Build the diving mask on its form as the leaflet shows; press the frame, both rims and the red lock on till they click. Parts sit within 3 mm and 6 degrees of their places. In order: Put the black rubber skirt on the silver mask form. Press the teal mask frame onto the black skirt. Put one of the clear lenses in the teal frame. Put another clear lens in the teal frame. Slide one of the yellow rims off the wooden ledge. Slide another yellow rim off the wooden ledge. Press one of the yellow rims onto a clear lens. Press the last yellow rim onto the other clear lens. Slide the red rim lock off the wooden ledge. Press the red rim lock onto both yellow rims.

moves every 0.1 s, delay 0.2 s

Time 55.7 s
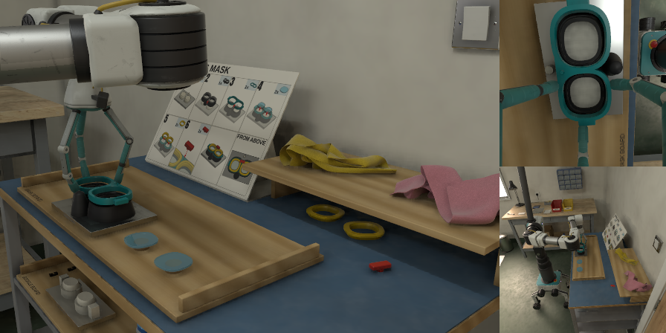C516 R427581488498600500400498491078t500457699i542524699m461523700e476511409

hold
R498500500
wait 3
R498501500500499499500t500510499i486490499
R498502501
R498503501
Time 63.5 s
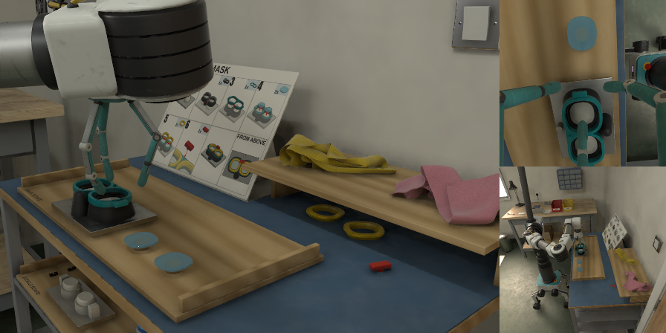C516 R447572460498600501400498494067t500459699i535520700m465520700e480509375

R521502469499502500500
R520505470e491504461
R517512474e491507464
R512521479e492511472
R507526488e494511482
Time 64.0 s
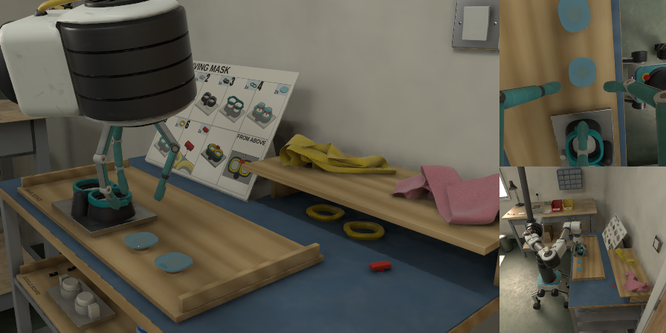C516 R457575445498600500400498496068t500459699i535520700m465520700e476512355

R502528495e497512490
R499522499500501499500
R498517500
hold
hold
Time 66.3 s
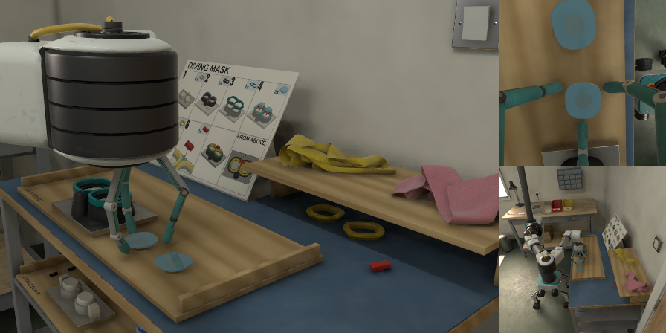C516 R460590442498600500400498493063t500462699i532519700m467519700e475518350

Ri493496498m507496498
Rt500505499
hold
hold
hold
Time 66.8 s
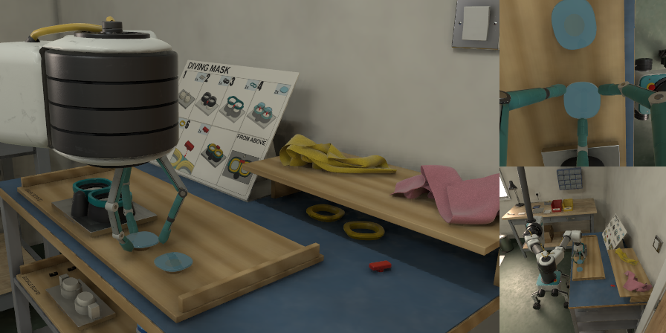C516 R460590442498600500400498493052t500467699i527515699m472516699e475518350

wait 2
R499495500
R499490500
R499483500
R498476501
R497469503
R495466505500499500500
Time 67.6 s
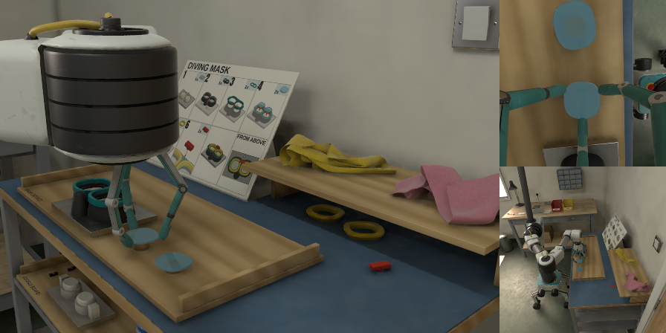C516 R460587442498600500400498493052t500467699i527516699m472516699e475517350

R491468511
R486473517
R481482523499498500500
R478490527e508492531
R477496529500498500500e507494533
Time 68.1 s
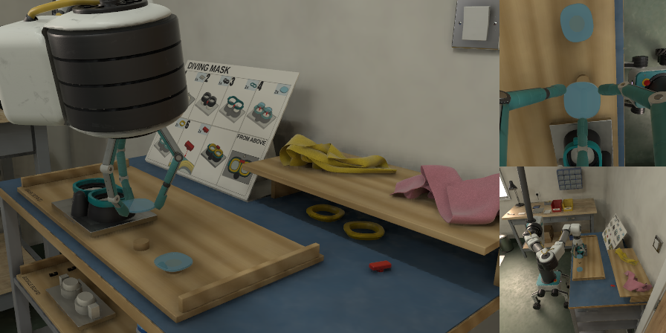C516 R457575445498600501400498493052t500467699i527516699m472516699e476512355

R476499530500498500500e506496534
R476500530e505498535
R476500531500498500500e504499536
R476500530501498500500e502498535
R476499530501498500500e501499535
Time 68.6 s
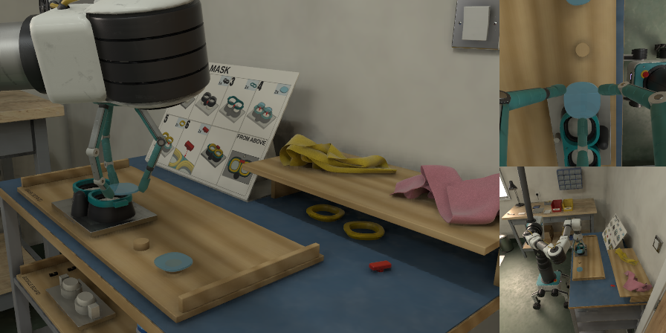C516 R448573457498600500401498490052t500467699i527516699m472516699e479509371

R476499530501498500500
R476499531
R477499532500498500500
R477499532500498500500
R478500531
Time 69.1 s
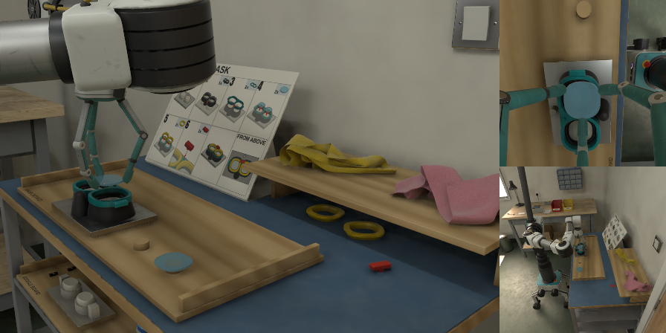C516 R438573470498600500401498487052t500467699i527516699m472516699e480508388

R479502529501499500500
R481506524
R484510519
R490511512e497504512
R494511505
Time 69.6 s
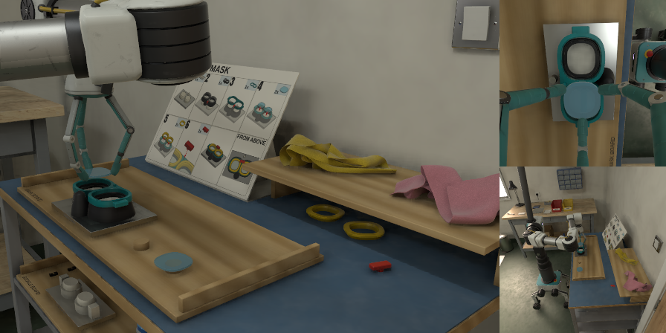C516 R430574483498600500401498485052t500467699i527516699m472516699e477509404

R497507501
hold
hold
hold
R499501500
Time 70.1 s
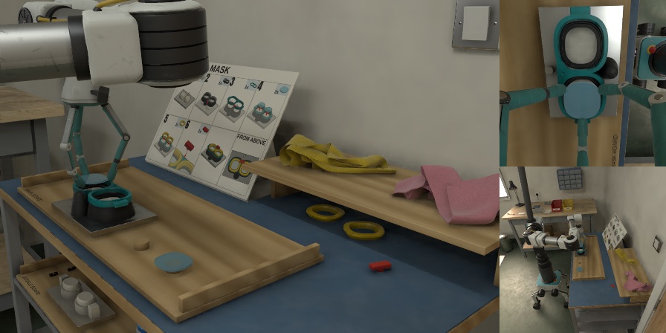C516 R427578486498600500401498485052t500467699i527516699m472516699e477510408

R499502500
R499503500
R499503500
hold
hold
R499500500499501500500
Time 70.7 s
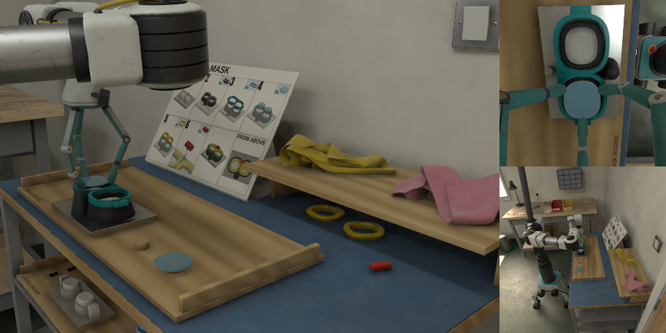C516 R427580486498600501401498485052t500467699i527516699m472516699e477511407

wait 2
R498500500t500503500i495497499m505497499
Rt500501500i498499500m502499500
Rt500499500i501500500m499500500
Rt500499500i501501500m499501500
Rt500498500i502502500m498501500
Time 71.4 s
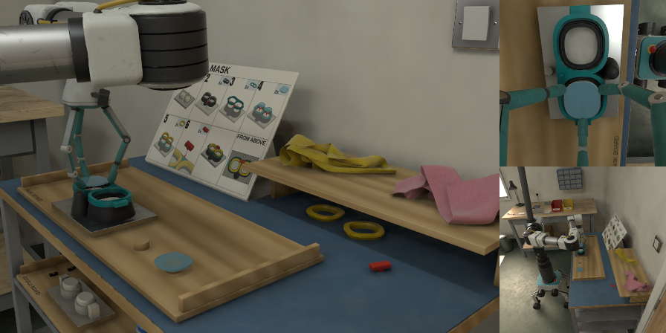C516 R427580486498600500401498486053t500466699i528515699m471517699e477511408

Rt500497500i503502500m498502500
Rt500494500i507505500m495503500
Rt500493500i509506500m494504500
Rt500493501i510507501m493504501
Rt500498501i508505501m496502501
Ri501501501m500500501
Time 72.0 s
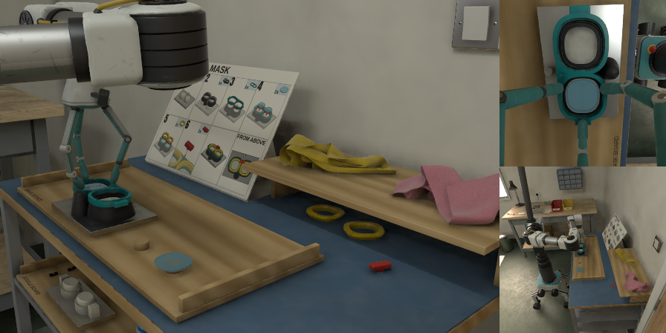C516 R427580486498600500401498486063t500461699i532518699m467519699e477511408

Ri498498500
Ri497498500
hold
hold
R499495500
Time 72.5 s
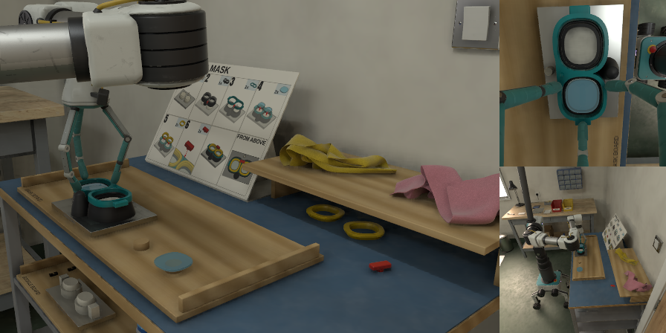C516 R427579486498600500401498486069t500460699i536521700m465521700e477511408

R499489499
R503482496
R507479490t500501500
R514484481500499500500
R521491472
R525496467500498500500
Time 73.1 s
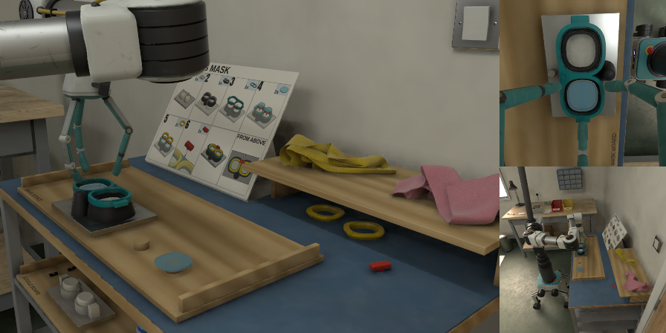C516 R429574484498600500401498486069t500459700i536521700m465521700e477508406

R526498464
R526498464500498500500
R526499463499498499500e502501451
R527499463499498499500
R527499463499498499500
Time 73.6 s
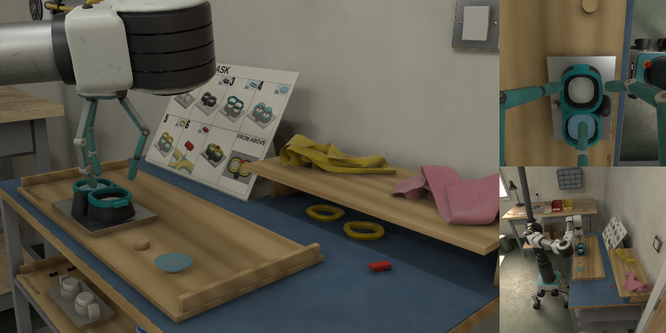C516 R440573470498600501401498483069t500460700i536521700m465521700e480509388

R527499463500498500500
R527499463500498500500
R527500464500498500500
R526500465499498500500
R525501465499497500500
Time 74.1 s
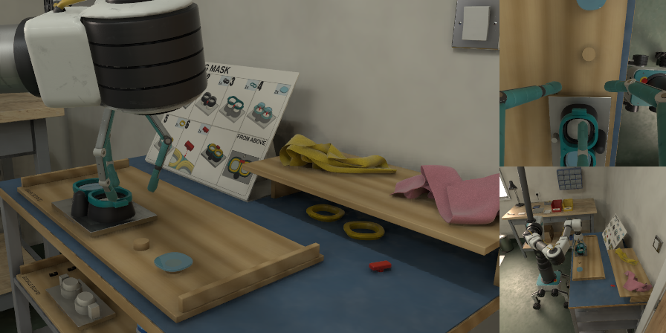C516 R453573453498600501402498480069t500460700i536521700m465521700e479510367

R524501465
R525500464500498499500e484501457
R525499465500498499500
R526499464500498499500
R526502465499498500500
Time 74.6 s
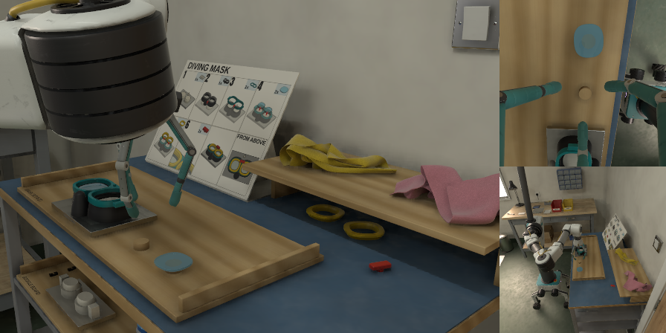C516 R464574438498600500403498477069t500460700i536521700m465521700e474512348

R524509468
R519518473
R511525482500499499500
R504527491
R500524497
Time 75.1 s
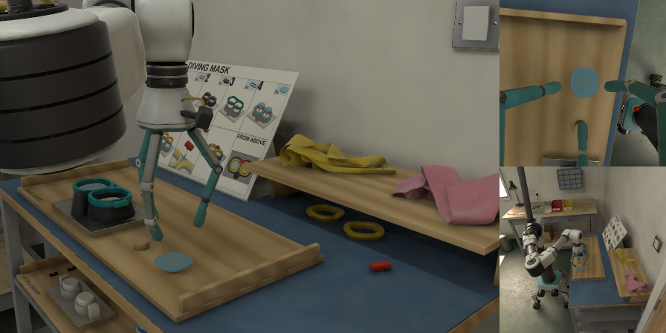C516 R475578424497600500403498475069t500460700i536521700m465521700e467514333

R498518500
R498510500
R498504500
hold
hold
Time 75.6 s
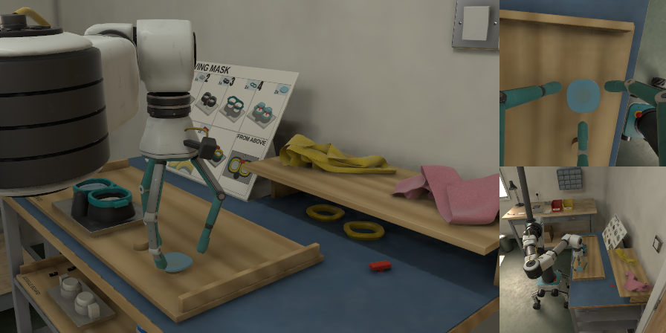C516 R475586423498600500403498474069t500460700i536521700m465521700e465517331

hold
R498500501
R498501501
R498503501
R498504500
R498505500500499500500
R498505500
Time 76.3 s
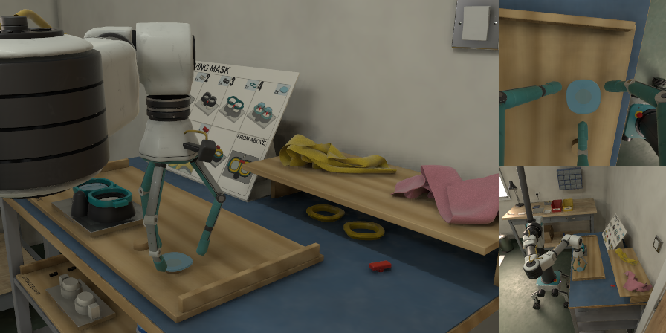C516 R475587423498600500403499474069t500460700i536521700m465521700e465517331

R498504500
R498503500
hold
hold
hold
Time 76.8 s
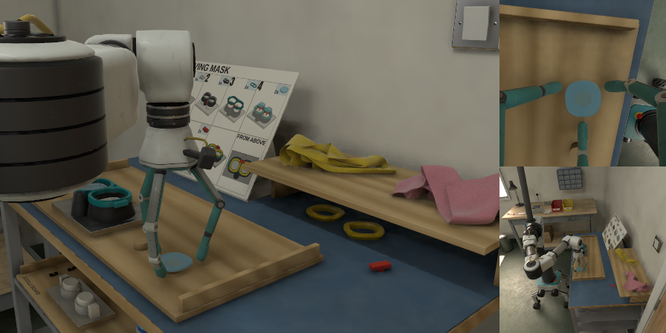C516 R475590423498600500404498473069t500460700i536521700m465521700e465518331

Rt500503500i497499500m503498500
Rt500509500i493496500m508496500
Rt500512500i489494500m511494500
Rt500502499i498499499m502499499
Rt500505498i493496498m507496498
Rt500506498i493495498m507495498
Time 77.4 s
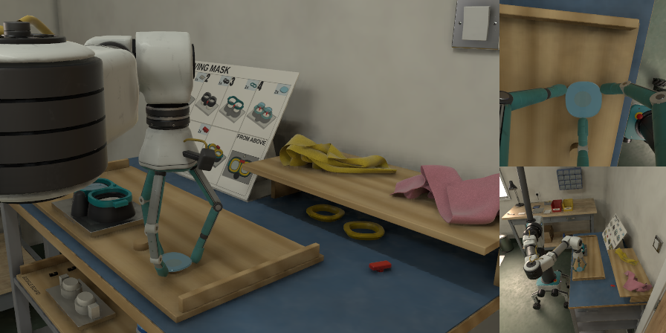C516 R475590423498600500404498473052t500469700i529517700m472517700e465518330

Rt500506499
Ri493496499m507496499
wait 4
R499494501
R498490501
R498483500
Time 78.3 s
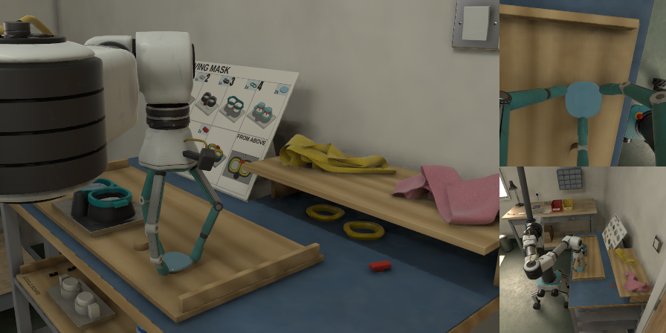C516 R475590423498600500404498473051t500469699i529517699m472516699e465518330

R498477500
R498470501
R497466504
R492468511
R486474518499501500500e510490515
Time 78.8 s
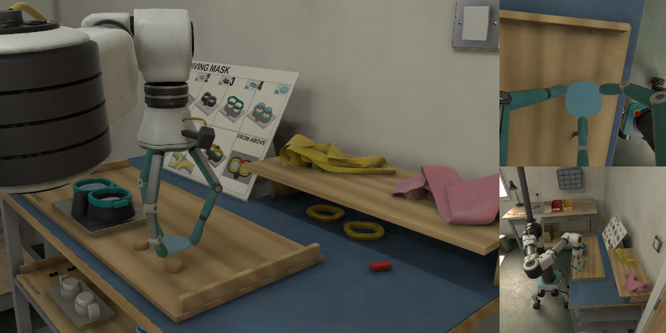C516 R475582423499600500404499473051t500469699i529517699m472516699e465516331

R481483524499502500500
R478491528499502500500
R477496529500502501500
R477498530500502501500
R477498530500503500500
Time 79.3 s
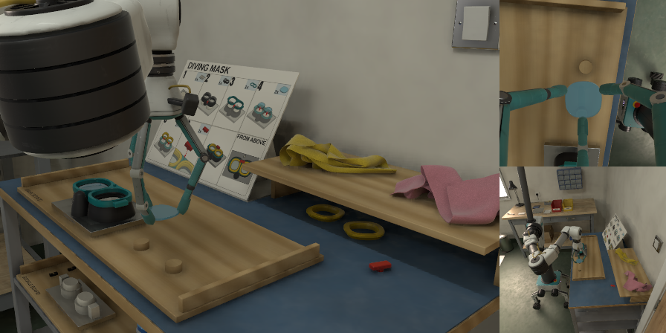C516 R469573432499600499403499475051t500469699i529517699m472516699e470513339

R477498530500503500500
R477498530e510495529
R477498529501502500500
R478499529501502500500
R478500530501503500500
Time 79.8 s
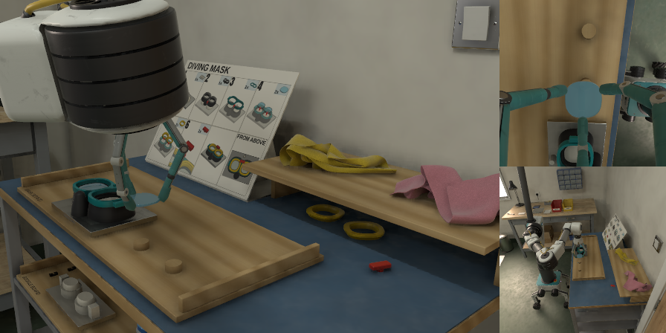C516 R459573444498600499402498478051t500469699i529517699m472516699e476512353

R477500531
R477500531500502500500m507497499
R476499531500502500500
R476498531500502500500
R476499531501502500500
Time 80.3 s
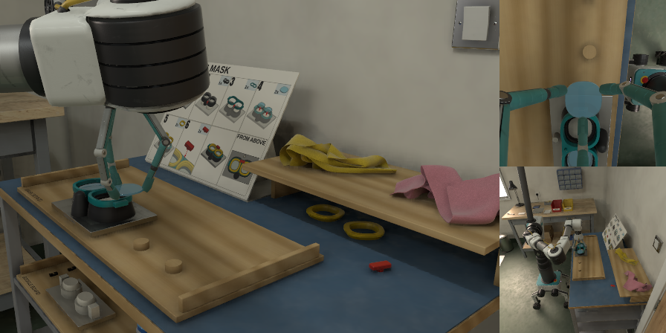C516 R449573459498600500402498482051t500469699i529517699m473516699e479510372

R477500530e500496534
R480505525e499498529
R484508519e499502522
R490510511
R495510505
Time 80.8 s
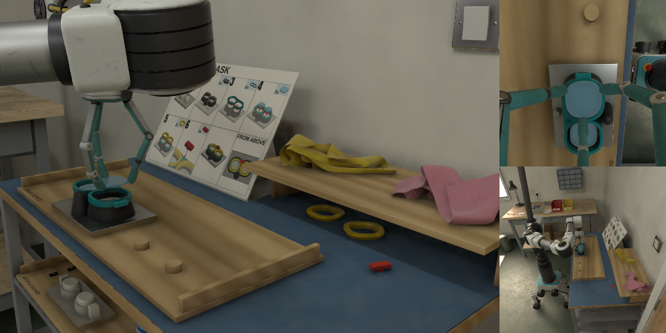C516 R441574470498600500401498484051t500469699i529517699m473516700e480509385

hold
R499503500500500500500
R499500500
hold
hold
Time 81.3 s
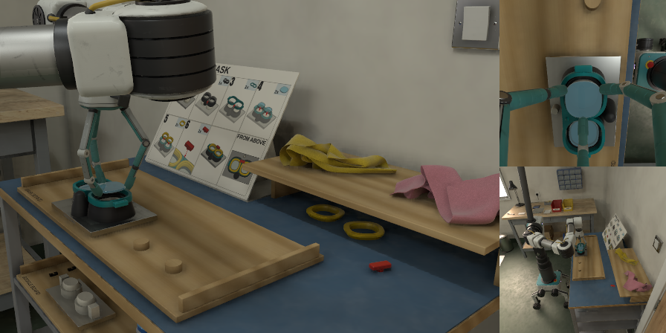C516 R440578472498600500401498484051t500469699i529517699m473516700e480511389

R498500501
R498502501
R498504501t500504500i492497499m507496498
R498504501
hold
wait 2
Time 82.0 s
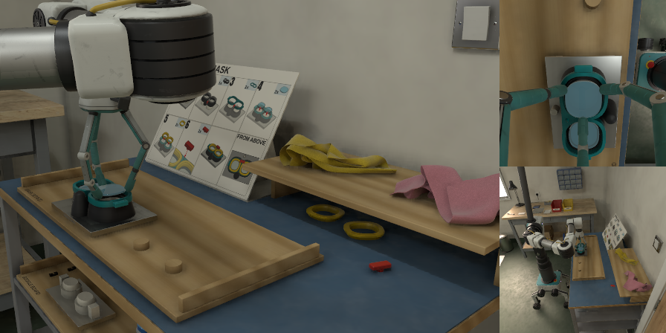C516 R439579472498600500401498484051t500469699i528517699m473516699e480512389

hold
R499499500
hold
Rt500503500i494497499m505498499
Rt500501500i498499500m502499500
Rt500499500i501500500m499500500
Rt500498500i501501500m499500500
Rt500498500i502501500m498501500
Rt500498500i503502500m498501500
Rt500494500i506504500m495503500
Rt500493500i508504500m495503500
Rt500495500i508504500
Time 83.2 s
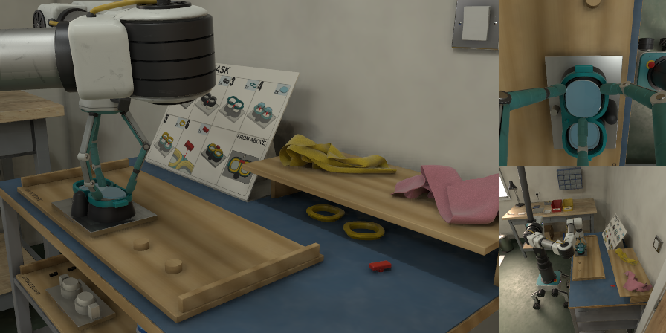C516 R439579472498600500401498484055t500466700i529517699m470517699e480512389

hold
Ri500499500
Ri497498500m499501500
hold
hold
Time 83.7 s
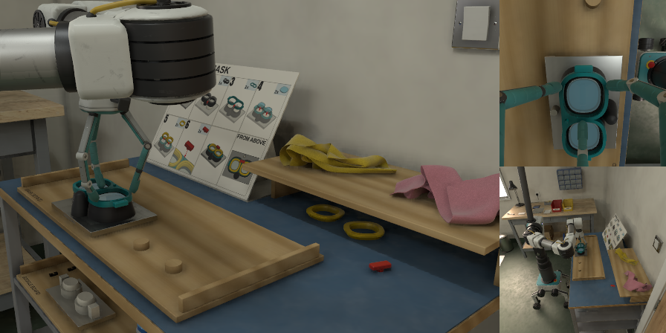C516 R439579472498600500401498484069t500460700i537521699m466520699e480512389

R499496500
R499492500
R499486500500501500500
R499481500500503500500
R500476499502509501500
R502474497504516502500
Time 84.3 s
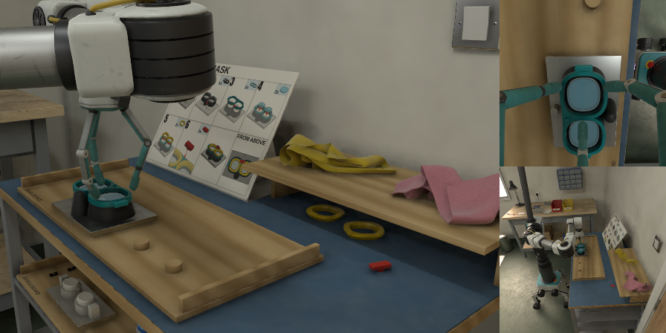C516 R439577472498600500401498484068t500460700i535520699m465520699e480511389

R509476494505520502500
R517480491505522502500
R522487490506523503500
R525493488506523503500
R526497487506523503500
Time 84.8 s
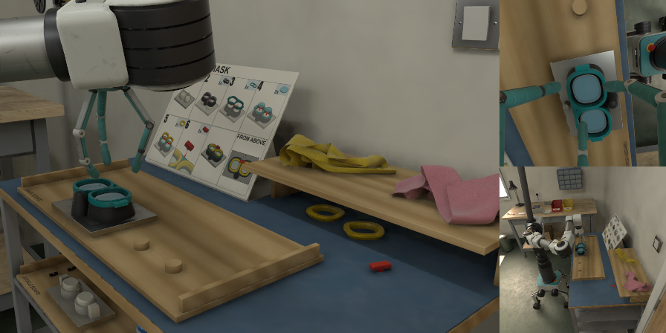C516 R444567471497600507401496509068t500460700i535520699m465520699e480507379

R526499487505523502500e496504462
R526500487505523502500
R526500488506523502500
R526501487506523503500
R526501487506523502500
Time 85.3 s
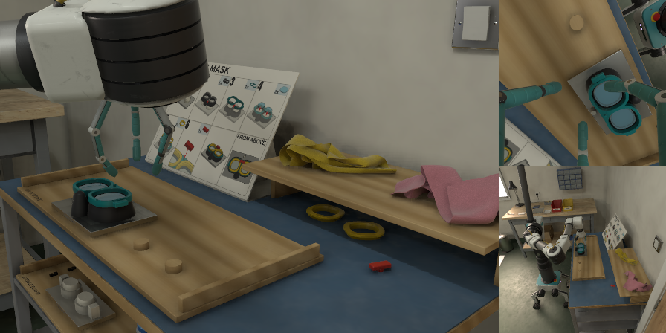C516 R455566466496599516409490539068t500460700i535520699m465520699e479509366

R526501487506523502500
R525501488506523502500
R525501488506523503500
R525501488506523502500
R525501488506523502500
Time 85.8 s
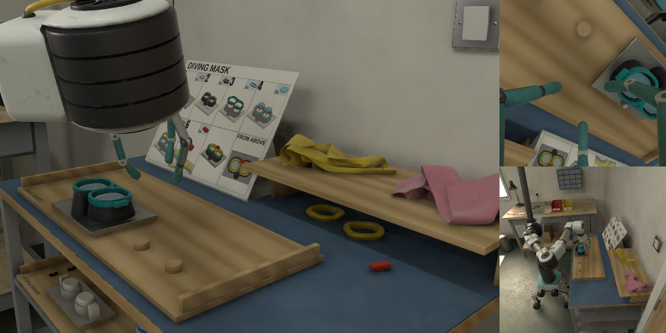C516 R467567461500597526428482567068t500460700i535520699m465520699e475512352

R525501487505523502500
R525500487505523503500
R525500487506523502500
R525501487506523502500
R525501487506523502500e489501480
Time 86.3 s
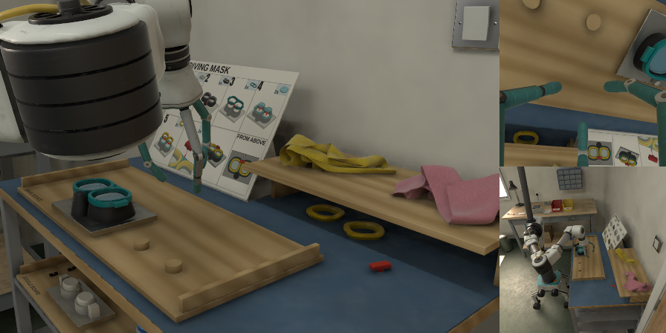C516 R480568455506594533455473585068t500460700i535520699m465520699e471514342

R525501489506523502500
R525500489506523502500
R524500489506523502500
R524500488506524503500
R524499489506523503500
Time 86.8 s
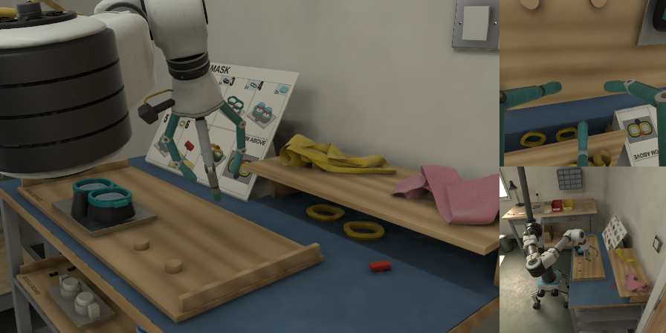C516 R492568450515591538488464592068t500460700i535520699m465520699e467515334

R525499489506523502500
R524500489506523502500
R524500489506523502500
R524500489506523502500
R524501489505523502500
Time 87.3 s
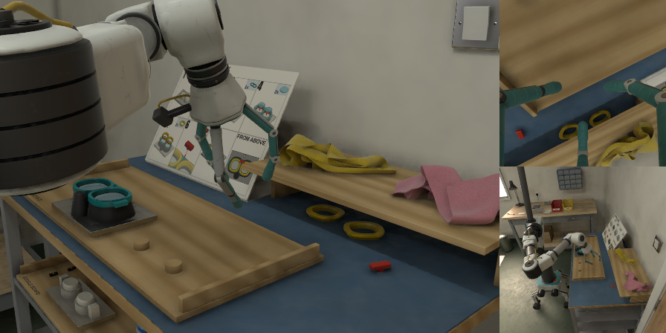C516 R503569445524589539521456587068t500460700i535520699m465520699e465517329

R524501489505523502500
R524500489506523502500
R523500490505521502500
R519500491505519502500
R515499494504515501500
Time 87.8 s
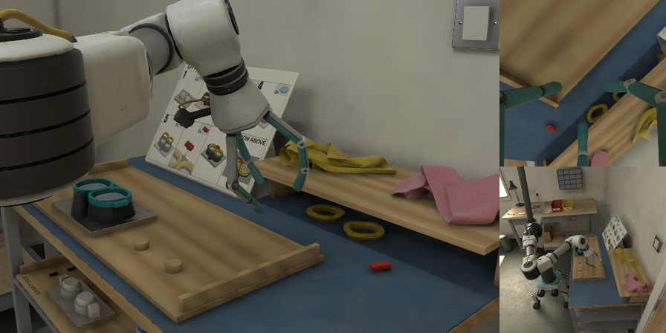C516 R515569439534587536551451571068t500460700i535520699m465520699e463518328

R510499496503510501500
R505499498501506500500
R502499499
hold
R499498500500500500500
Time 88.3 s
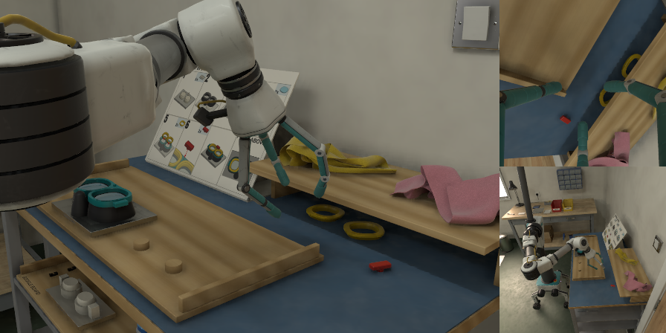C516 R522570436539586533565449556068t500460700i535520699m465520699e463518328

hold
hold
Rt500506502i498499502m502499502
Rt500530505i489496507m510494507
R498499500t500564501i483495512m519488511
Rt500589485i466487510m527483510
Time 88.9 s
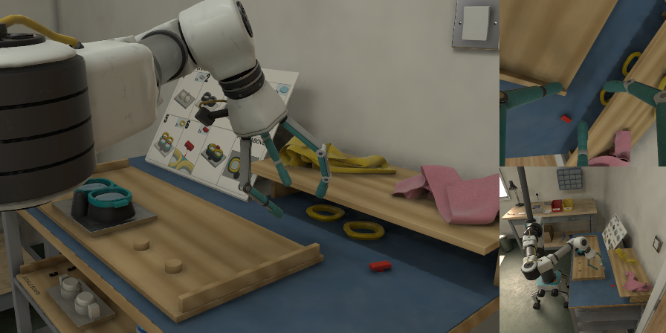C516 R522570436539586533566449555064t500463701i535520701m466520701e464518328

Rt500588468i472489505m526484506
Rt500552475i481492501
Rt500524484i493497500
Rt500502498i497498499m504498498
Rt500485510i498497490m504499491
